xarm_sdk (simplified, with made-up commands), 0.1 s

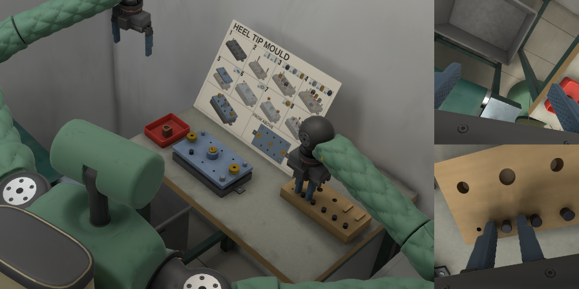R 595 -231 50, 0 0 -100, -24 -97 0, 26. L 719 438 183, 1 0 -100, 0 -100 0, 110. Camera -594 -631 1283, 65 37 -66, 54 -84 6
right.set_servo_cartesian([595.2, -231.3, 50.3, -179.8, 0.0, -13.9])
right.set_gripper_position(197)
left.set_servo_cartesian([719.3, 438.5, 182.9, 180.0, -0.3, 0.0])
left.set_gripper_position(850)

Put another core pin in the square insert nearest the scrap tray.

right.set_servo_cartesian([594.9, -231.0, 50.1, -179.8, 0.0, -13.9])
right.set_gripper_position(0)
left.set_servo_cartesian([719.3, 438.2, 183.0, 180.0, -0.3, 0.0])
